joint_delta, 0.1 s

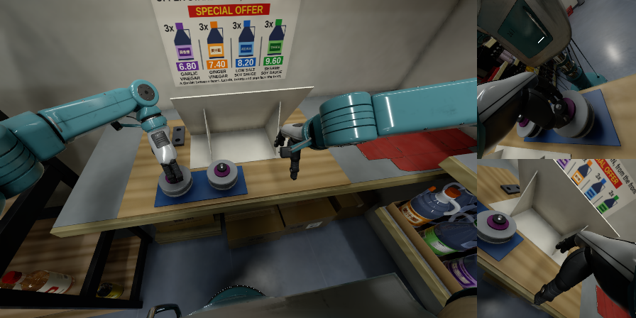R joints 111 55 -108 138 54 -77 90, 416 -191 173, 0 0 -100, 100 -1 0, 96, tips 15 -12 123, 24 105 125, 6 106 125. L joints 89 20 -93 60 122 -98 -114, 472 132 104, -1 -1 -100, 90 44 -1, 36, tips 15 -21 125, 25 -72 126, 6 -72 125. Torso joints 352. Base. Camera 130 -13 526, 65 -11 -75, -16 -99 0

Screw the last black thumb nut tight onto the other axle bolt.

R498498499500497500502500t500500501i500500500m500500500 L497565503578517602640502t500501500i499499500m500499500 T501 B500500500
